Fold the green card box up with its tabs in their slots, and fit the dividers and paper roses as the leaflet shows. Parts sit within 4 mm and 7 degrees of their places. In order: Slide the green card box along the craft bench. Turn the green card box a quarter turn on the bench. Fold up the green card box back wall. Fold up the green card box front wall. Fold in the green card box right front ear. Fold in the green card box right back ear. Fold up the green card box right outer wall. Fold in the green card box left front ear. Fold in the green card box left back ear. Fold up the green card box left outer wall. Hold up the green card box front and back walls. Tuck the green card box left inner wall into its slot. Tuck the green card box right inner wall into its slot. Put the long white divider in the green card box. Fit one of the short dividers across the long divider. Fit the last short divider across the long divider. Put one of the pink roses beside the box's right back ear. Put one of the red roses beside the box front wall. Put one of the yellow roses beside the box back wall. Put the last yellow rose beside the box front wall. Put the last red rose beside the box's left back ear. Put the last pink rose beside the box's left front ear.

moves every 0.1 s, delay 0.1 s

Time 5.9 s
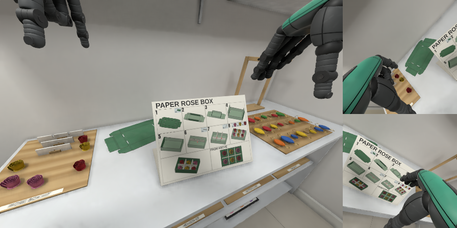C528 R550510306500600500485500599096t515488623i521606624m504606625r487607622l472604602e613521269 L460498306500600500514500401072t515512623i515395624m506456575r490459566l478461560e402504257 E492513

L495530521i500506502e486502487
L492537528501500500500t500496501e486503487
L491539532t500495501i500506501e489510495
L490540534t500494500i500504500e491517503
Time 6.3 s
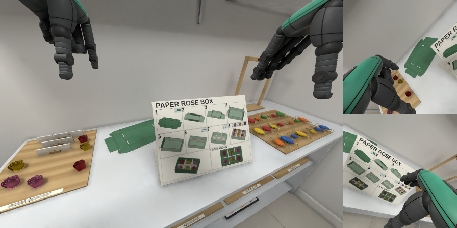C528 R550510306500600500485500599096t515488623i521606624m504606625r487607622l472604602e613521269 L458511315500600501514501401065t515508624i515400626m506456575r490459566l478461560e398504253 E492513

L490541535501500500500t500495500i500504500e493520507
L491540535t500496500i500504500e495517506
L492541535t500495500i500504500e498518509
L492540535502500500500t500495500i500504500e500519511
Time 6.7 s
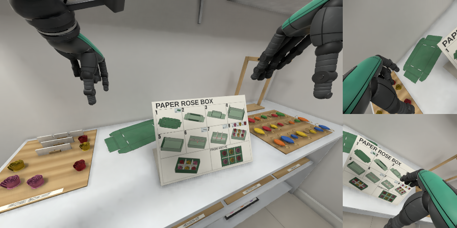C528 R550510306500600500485500599096t515488623i521606624m504606625r487607622l472604602e613521269 L454528330500600501514501401056t515502624i515406626m506456575r490459566l478461560e395511255 E492513

L492540535t500495499i500506495e500519510
L492542533t500495496i500504496e501517509
L492542531t500494493i500505492
L492544529t500496493i500504492
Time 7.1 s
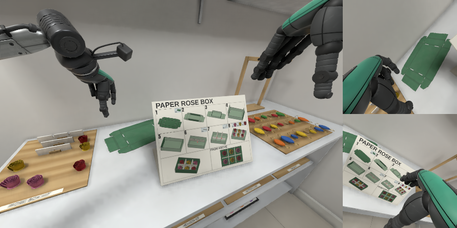C528 R550510306500600500485500599096t515488623i521606624m504606625r487607622l472604602e613521269 L450546345500600502514502401045t516494622i515413622m506456575r490459566l478461560e395519260 E492513

L493546527502500500500t500497493i500504492
L494548524t500496497i500502500
L494549521t500490497i501508500m500500497r500500498l501500498e503517507
L496549515t500495492i501504493m500500499r500501500l501500500e503516506
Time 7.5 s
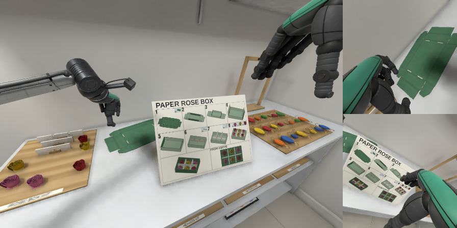C528 R550510306500600500485500599096t515488623i521606624m504606625r487607622l472604602e613521269 L447567357500600503514503401037t516489615i515418615m506456574r490459566l478461560e397528264 E492513

L497550508t500496499i500504498l500500499e500519503
L498550503t500490498i501510497m500500498r500500498l500500498e499520501
L498548501t500501498i500498499m500500501r500500501l500500501e499519500
L500540500t500497498i500503497m500500499r500499500l501500500e500515500
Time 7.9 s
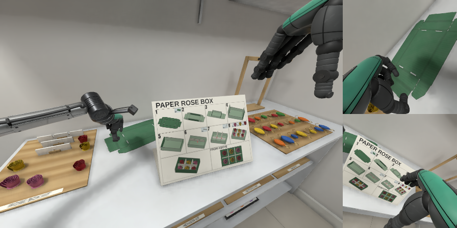C528 R550510306500600500485500599096t515488623i521606624m504606625r487607622l472604602e613521269 L446589360500600503514503401022t516479611i516428611m506456572r491460564l479461558e397536266 E492513

L501532499t501504496i500495497m500500502r500500502l500500502
L500517500t500504498i500496498
hold
hold
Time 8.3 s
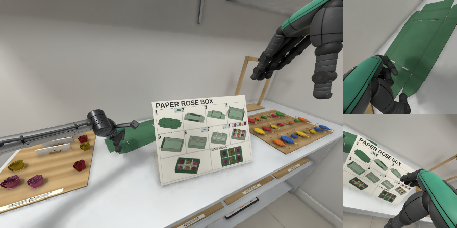C528 R550511306500600500485500599096t515488623i521606624m504606625r487607622l472604602e613521269 L446600360500600503514504401029t516483607i516423608m506456574r491460566l479461560e398541266 E492513

hold
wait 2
L502508501501500500500
L503517502502500500500
L503518501503500501500
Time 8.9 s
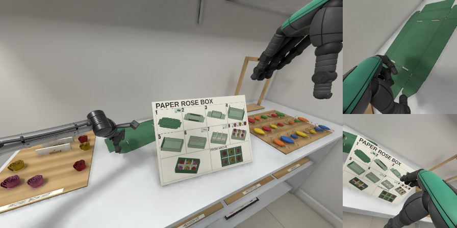C528 R550510306500600500485500599096t515488623i521606624m504606625r487607622l472604602e613521269 L446601361500600504514504401031t516485607i516421608m506456574r491460566l479461560e398542267 E492513

L502514500
L502510501502500500500
L501507501503500500500
L500503502
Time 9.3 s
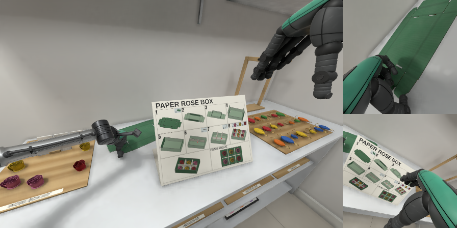C528 R550510306500600500485500599096t515488623i521606624m504606625r487607622l472604602e613521269 L447608361499600507514507401031t516485607i516421608m506456574r491460566l479461560e399545267 E492513

L499501504
L499501504499500500500
L499501503
L500502502497500500500
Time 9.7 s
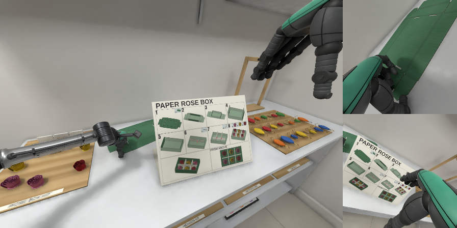C528 R550510306500600500485500599096t515488623i521606624m504606625r487607622l472604602e613521269 L447609363499600509514509401031t516485607i516421608m506456574r491460566l479461560e399546268 E492513

L500504501495500499500
L500506501495500499500
L499507500496500499500t501497499i500503500
L499507500498501500500t501498500i500502500
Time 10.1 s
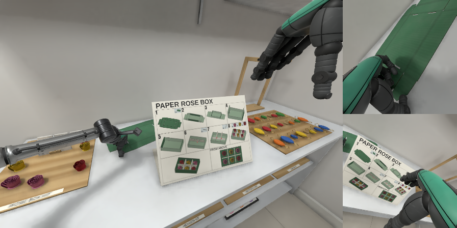C528 R550511306500600500485500599096t515488623i521606624m504606625r487607622l472604602e613521269 L447610363500600503514503401031t515485607i516422607m506456574r491460566l479461560e401546269 E492513

L499507500498502500500t500496500i500504500m500500497r499500497l500500498
hold
L500507500497500500500m500500497r500500497l501500497
L500506500496500500500m500500497r500500497
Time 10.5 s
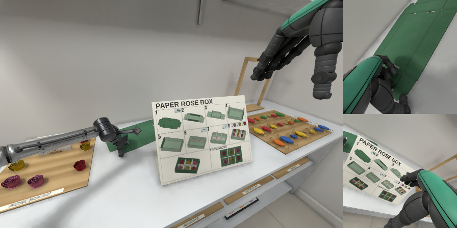C528 R550511306500600500485500599096t515488623i521606624m504606625r487607622l472604602e613521269 L447610363500600501512501401030t516484607i516424606m506456572r490460564l478461558e401546270 E492513

L500506500496500500500t500495499i500503500m500500497r500500497l501499498e503497503
L500505500496499500500i500502501m500500497r500500497l500500498
L500505500495499500500
L499504500493499499500m500500497r500499498l500500498
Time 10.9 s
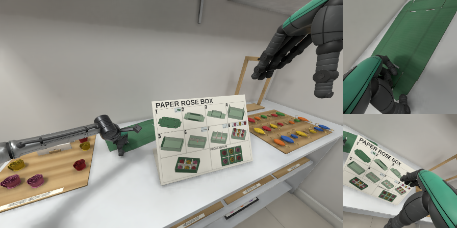C528 R550510306500600500486500599096t515488623i521606624m504606625r487607622l472604602e613521269 L447609363501600496513496401029t515484607i517425605m506456568r490460561l479460555e403545271 E492513

L499503500491498499500
L499503501489497499500
L500503502487496498500t501496499m500499499r500499498l500499498
L500503502486494498500
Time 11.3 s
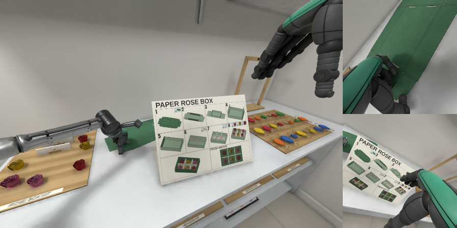C528 R550510306500600500485500599096t515488623i521606624m504606625r487607622l472604602e613521269 L447608363503599486516486402028t515483608i517425605m506456565r490459559l479460554e406544273 E492513

L500503502485493498500
L500503502484491497500
L500503502485489496500
L500504501488489497500
